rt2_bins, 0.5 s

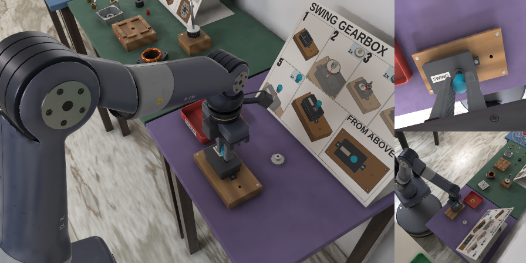R 472 217 916, 0 0 -100, 20 -98 0, 18. Camera 296 -266 1564, 15 65 -75, 95 -30 -7

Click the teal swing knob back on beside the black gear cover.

0 128 128 126 128 128 128 254
